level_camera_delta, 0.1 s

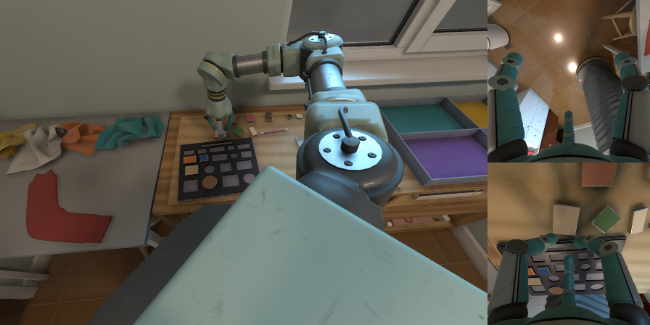R -86 532 521, -1 100 -1, 90 0 -44, 34, tips 0 -29 146, 16 9 147, -24 15 147. L -628 255 -236, 1 100 0, -13 0 99, 142, tips 0 82 147, 71 -41 147, -71 -41 147. Base. Head -53 55. Camera 598, 0 82 57, 100 0 0

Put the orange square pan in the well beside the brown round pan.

R532504569501468499499i500500500m500500500 L500500500 B500500500
